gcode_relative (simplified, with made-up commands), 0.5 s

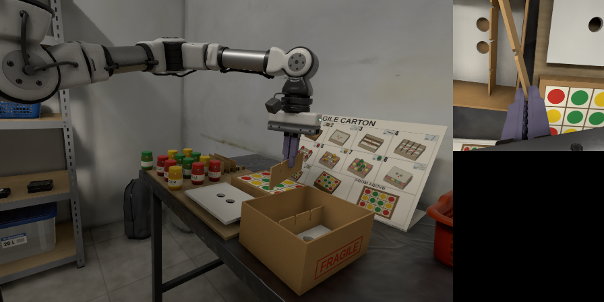R 741 -205 163, 0 0 -100, -32 95 0, 2. Base. Camera 300 -546 302, 58 79 -22, 81 -58 6

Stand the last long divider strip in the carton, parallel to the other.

G91 G1 X-37.1 Y-91.3 Z-0.1 A0.1 B0.2 C-15.7 S0.3
